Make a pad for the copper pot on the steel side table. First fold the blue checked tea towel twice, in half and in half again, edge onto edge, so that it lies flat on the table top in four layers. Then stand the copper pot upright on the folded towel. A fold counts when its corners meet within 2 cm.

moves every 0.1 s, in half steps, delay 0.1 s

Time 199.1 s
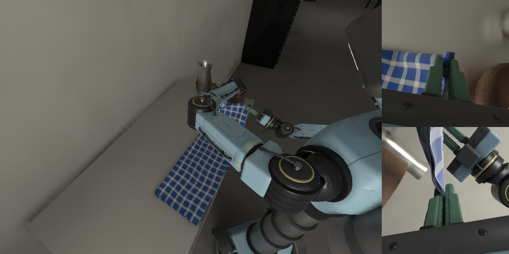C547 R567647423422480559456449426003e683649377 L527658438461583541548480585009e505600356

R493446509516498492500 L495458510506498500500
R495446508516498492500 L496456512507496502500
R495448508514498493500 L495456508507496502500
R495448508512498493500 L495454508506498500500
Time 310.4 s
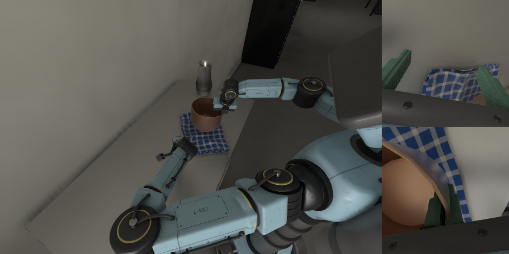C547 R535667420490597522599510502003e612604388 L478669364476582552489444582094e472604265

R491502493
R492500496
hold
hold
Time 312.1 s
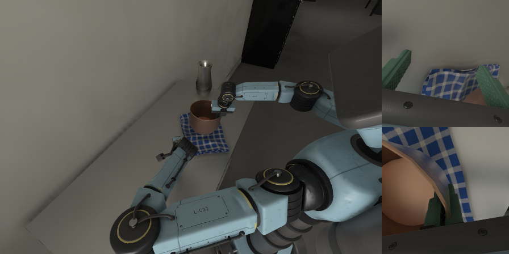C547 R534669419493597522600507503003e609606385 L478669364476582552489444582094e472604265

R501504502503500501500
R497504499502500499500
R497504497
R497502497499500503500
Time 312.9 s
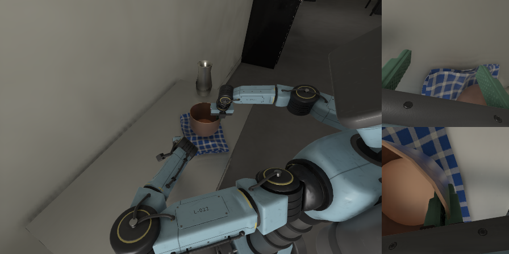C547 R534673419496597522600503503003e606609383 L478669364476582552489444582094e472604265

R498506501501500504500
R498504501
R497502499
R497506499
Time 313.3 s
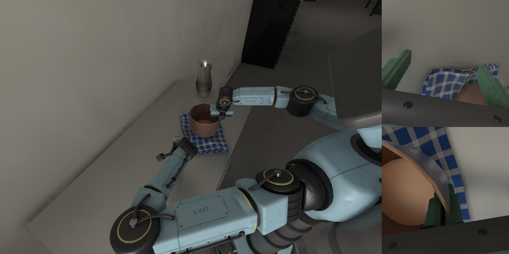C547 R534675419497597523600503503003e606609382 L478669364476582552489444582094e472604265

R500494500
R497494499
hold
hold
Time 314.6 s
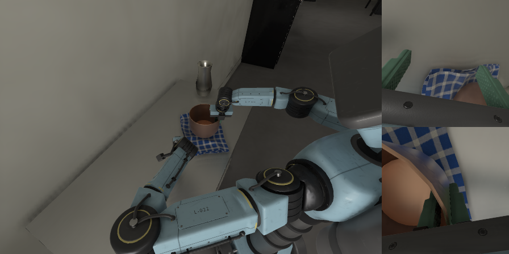C547 R533675419497597522600503503016e604610381 L478669364476582552489444582094e472604265

hold
hold
hold
hold
hold
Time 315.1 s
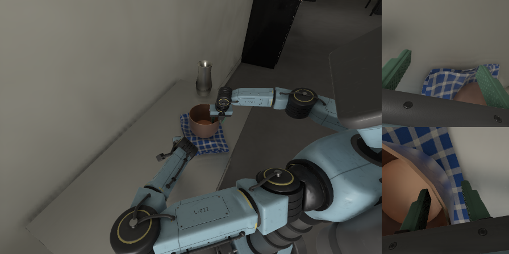C547 R533675419497598522600503503045e604610381 L478669364476582552489444582094e472604265

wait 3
R502502499
hold
R502500499
hold
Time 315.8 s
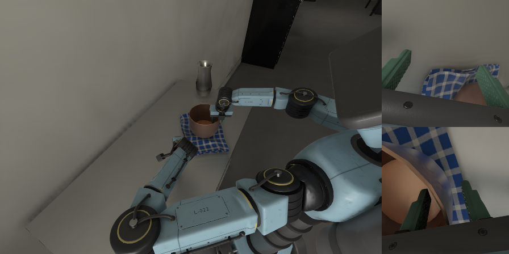C547 R533676419497598522600503503045e604610381 L478669364476582552489444582094e472604265

hold
R500496500
R499492498
R499482498
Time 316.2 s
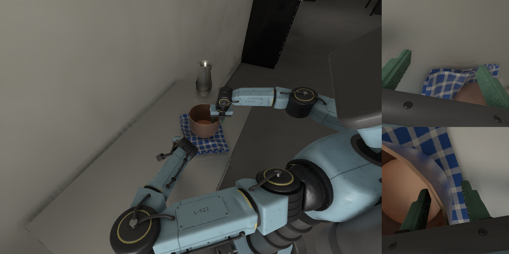C547 R533675419497597522600502503045e605610381 L478669364476582552489444582094e472604265

R499472496503498501500
R500466496e511484513
R501464497 Le500500500
R502464499
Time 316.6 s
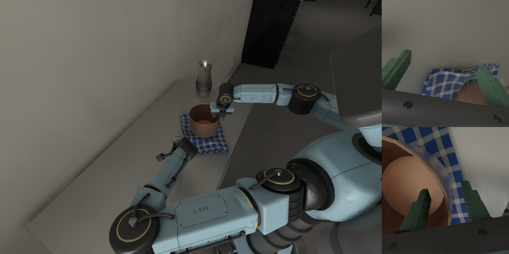C547 R533667418496597523600503504045e607606384 L478669364476582553489444582094e472603266

R500464496
R501456497
R508460497
R508462499
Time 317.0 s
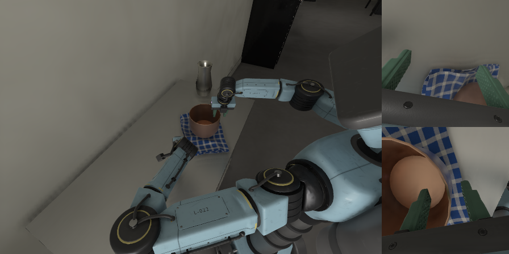C547 R534659417496597523600503504045e608602385 L478669364476582552489444582094e472604265

R506462500
R509462501e510470505
R511462502
R514466503
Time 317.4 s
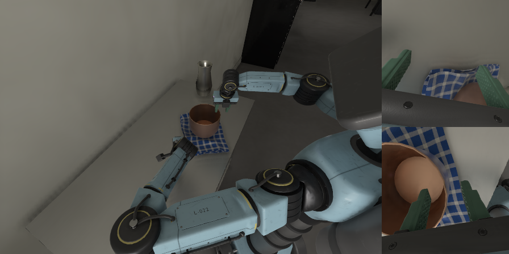C547 R536651418496597523600503504045e611596387 L478669364476582552489444582094e472605265

R516470503498502501505
R525472504500504500500
R534472505500506500507
R543472508500510500500
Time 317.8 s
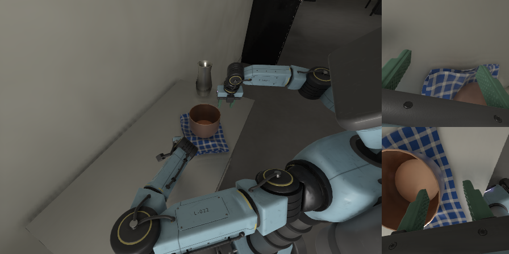C547 R541644418496597523600503501057e616592390 L478669364476582552489444582094e472605265

R552476508500512500508
R560476508500512500500
R567476507499512498508
R569480509497514499500
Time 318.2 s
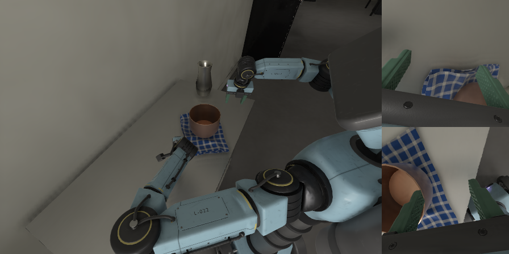C547 R554639420499597524600503492073e629587396 L478669364476582552489444582094e472605265

R567486509498516501507
R563492509500514500500
R554494508499512498508
R538494505499508498500
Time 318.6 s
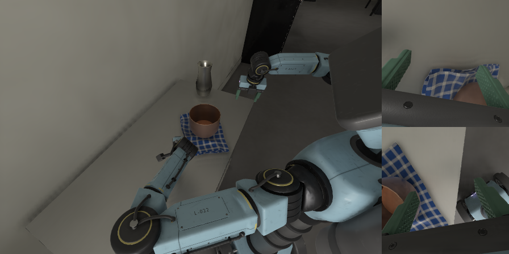C547 R568637422501597523598504482088e641584401 L478669364476582552489444582094e472605265

R525496504500506500500
hold
hold
hold
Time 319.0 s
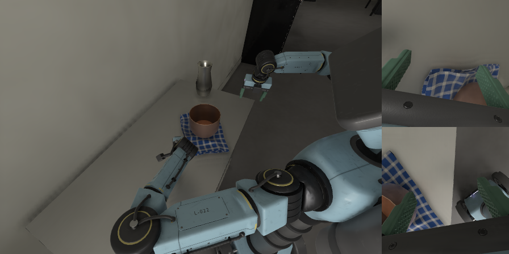C547 R571636422501597523598504479088e644584401 L478669364476582552489444582094e472605265

R500500500
hold
L497496499
L493492494497500499500
L486484486495502498500
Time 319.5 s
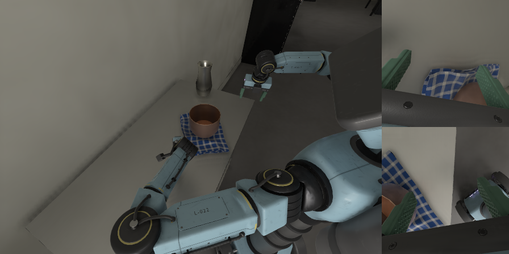C547 R571636422501597523598504479088e644584401 L478669363476582552489444582094e472604265

L482476479492502496500
L476470475490502497500
L473468474488502496500
L473466472488500496500
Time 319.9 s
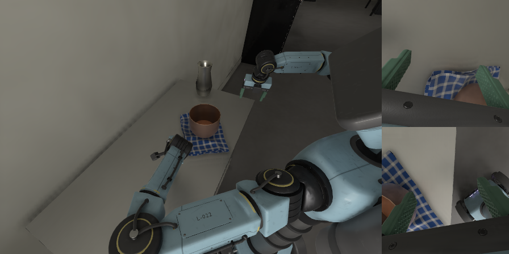C547 R571636422501597523598504479088e644584401 L474663359478585547489450586094e474601260

L474466471490500495500
L474466471490502495500
L473464472488502496500
L473464474488502496500
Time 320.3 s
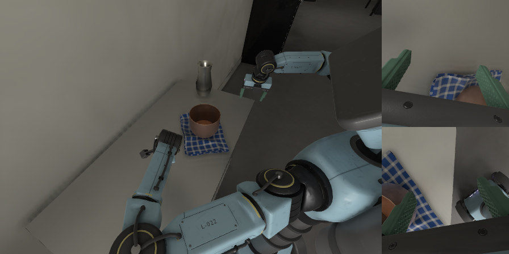C547 R571636422501597523598504479088e644584401 L468656352482590540488458590094e476599256

L476468475490502495500
L479474478492500496500
L484482485495500498500
L490490491496500500500
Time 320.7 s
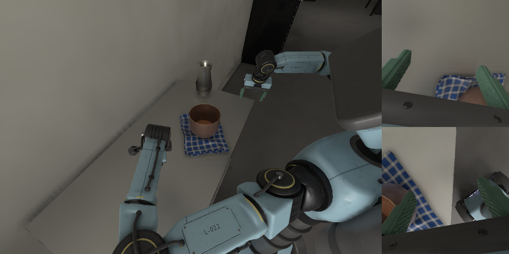C547 R571636422501597523598504479088e644584401 L463649347485593534488464593094e477598254

L495496498
hold
L500500500
hold
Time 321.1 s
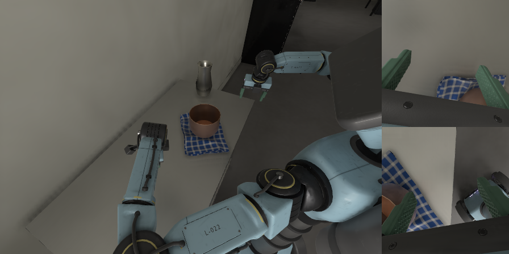C547 R571636422501597523598504479088e644584401 L462648347485593533488466593094e477598254

hold
hold
hold
hold
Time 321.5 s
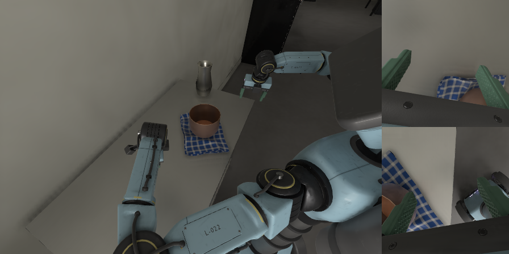C547 R571636422501597523598504479088e644584401 L462648346485593533488466593094e477598254

hold
hold
hold
hold
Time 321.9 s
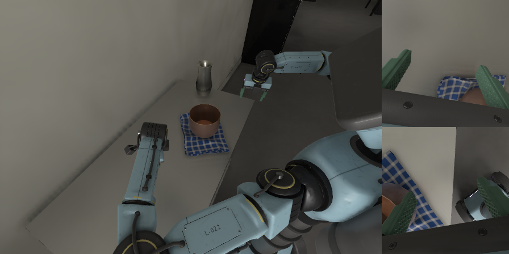C547 R571636422501597523598504479088e644584401 L462648346485593533488466593094e477598254

done
